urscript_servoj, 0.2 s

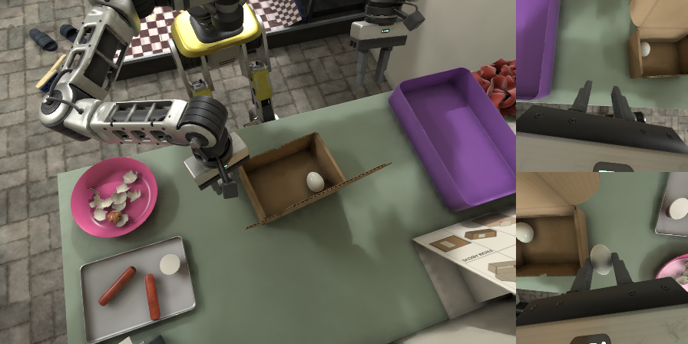R joints 78 41 -63 99 77 -103 42, 490 -186 938, 17 3 -99, 20 -98 0, 34. L joints 55 63 -32 138 73 -98 47, 391 227 981, 51 -13 -85, -25 -97 0, 36. Torso joints 331. Base. Camera 674 -220 1498, -30 18 -94, 41 91 4
servoj([1.3657, 0.7136, -1.0970, 1.7317, 1.3431, -1.7998, 0.7286]) # right
rq_move(175) # right
servoj([0.9646, 1.0961, -0.5552, 2.4072, 1.2809, -1.7191, 0.8144]) # left
rq_move(172) # left
set_torso([0.331])
set_base([0.000, 0.000, 0.0000])

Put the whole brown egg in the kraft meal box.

servoj([1.4252, 0.5879, -1.1851, 1.7080, 1.3488, -1.7826, 0.8931]) # right
rq_move(178) # right
servoj([0.9641, 1.0968, -0.5542, 2.4069, 1.2821, -1.7184, 0.8137]) # left
